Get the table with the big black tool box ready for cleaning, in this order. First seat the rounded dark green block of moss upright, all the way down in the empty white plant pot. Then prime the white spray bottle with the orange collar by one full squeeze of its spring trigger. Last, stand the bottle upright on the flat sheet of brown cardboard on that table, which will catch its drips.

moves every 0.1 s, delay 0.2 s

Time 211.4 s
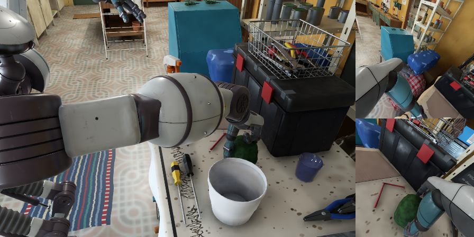C536 R552639406499600500584500554065t522500654i522617656m508554592e446558318 L455571528567565464467482407119t521513652i530370654m506370654e312545581

Ri499508498
Rt500500499i500504500m500501502
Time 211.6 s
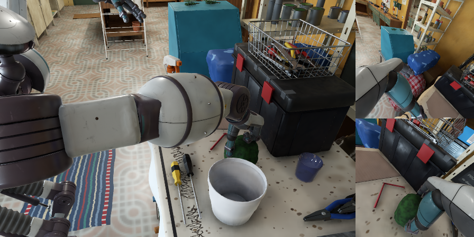C536 R552639406499600500584500554053t522508655i522610657m508553589e446558318 L456571528567565464467482407119t521513652i530370654m506370654e312545581

Rt501514500i501489501m500500497
Rt501521500i501481501
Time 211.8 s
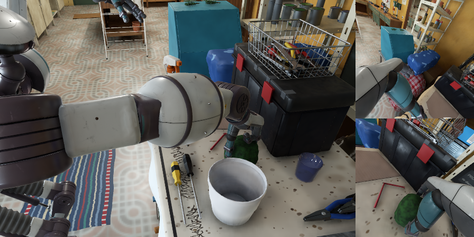C536 R552639406499600500584500554063t521502654i521617655m508554592e446558318 L456571528567565464467482407119t521513652i530370654m506370654e312545581

Rt500497499i500507498m500500502
Rt500503500i500504500m500500502
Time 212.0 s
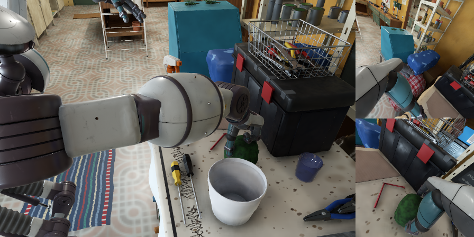C536 R552639406499600500584500554053t522509654i522611656m508554590e446558318 L455571528567565464467482407119t521513652i530370654m506370654e312545581

Rt500510500i500495501m500500498
Rt501520499i501482501
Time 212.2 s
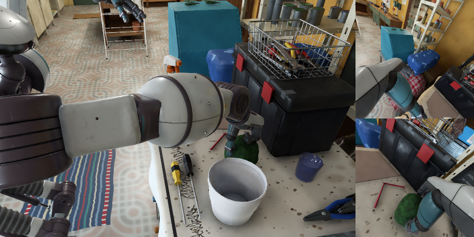C536 R552639406499600500584500554055t522509653i522614656m508554591e446558318 L456571528567565464467482407119t521513652i530370654m506370654e312545581

Rm500500496
Rt501517498i501485500m500500496
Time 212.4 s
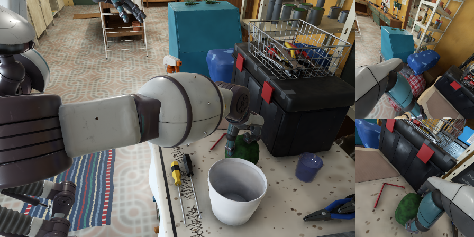C536 R552639406500600500584500554051t522512654i522613656m508554590e446558318 L455571528567565464467482407119t521513652i530370654m506370654e312545581

Rt500517498i501484500m500500496
Rm500500496
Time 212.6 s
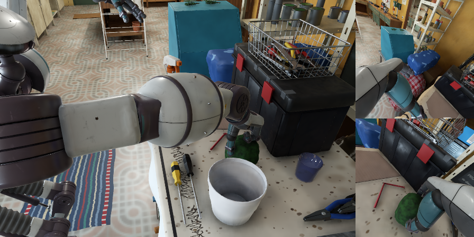C536 R552639406500600500584500554050t522513654i522612656m508554588e446558318 L456571528567565464467482407119t521513652i530370654m506370654e312545581

Rm500500496
hold
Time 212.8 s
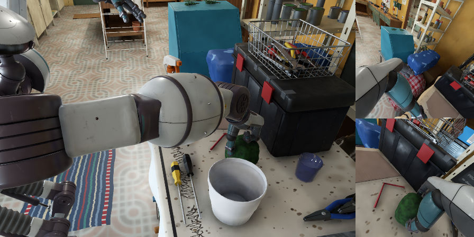C536 R552639406499600500584500554050t522513653i522612655m508554585e446558318 L456571528567565464467482407119t521513652i530370654m506370654e312545581

R500498500t501517499m500500496
R500489500
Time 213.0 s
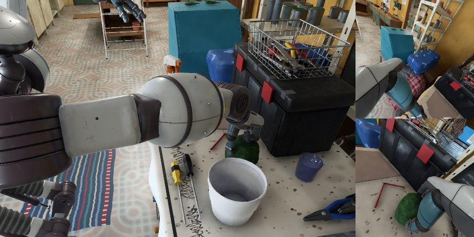C536 R552639406499600500584500554050t521513653i522612655m508554584e446558318 L456571528567565464467482407119t521513652i530370654m506370654e312545581

R500478500500500499500
R499466500m500501498
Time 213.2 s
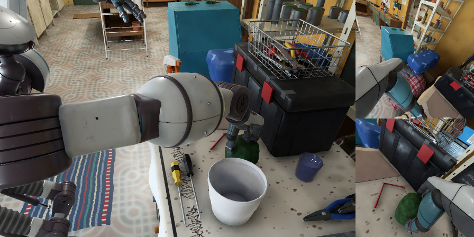C536 R552639406499600500584501554050t521513653i522612655m508554582e446558318 L456571528567565464467482407119t521513652i530370654m506370654e312545581

R498459498
R498460496
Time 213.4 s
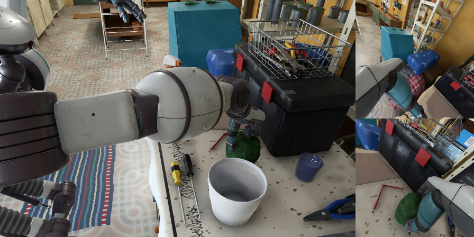C536 R552633406500600500584500554050t521513653i522612655m509555580e445557318 L456571528567565464467482407119t521513652i530370654m506370654e312545581

R499466495
R499470493
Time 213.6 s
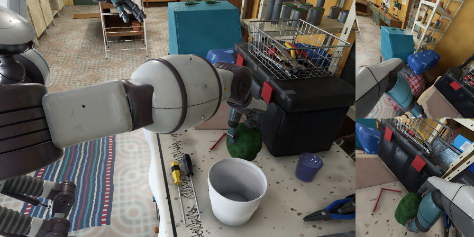C536 R551626406501600500584500554050t521513653i522612655m508555579e443554318 L456571528567565464467482407119t521513652i530370654m506370654e312545581

R498472491
R497471488
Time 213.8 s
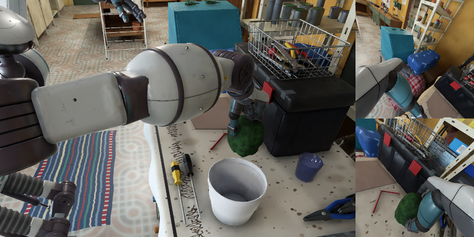C536 R551617404500600500584500554051t521513653i522612655m508556578e442553317 L455571528567565464467482407119t521513652i530370654m506370654e312545581

R495473486
R495476482
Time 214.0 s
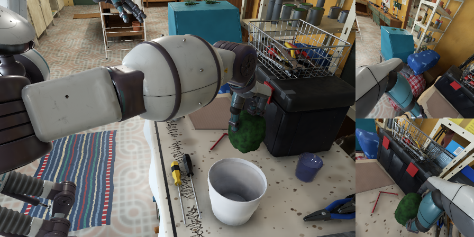C536 R550611402500600500584500554051t521513653i522612655m508556578e440552316 L456571528567565464467482407119t521513652i530370654m506370654e312545581

R495479479
R494482476
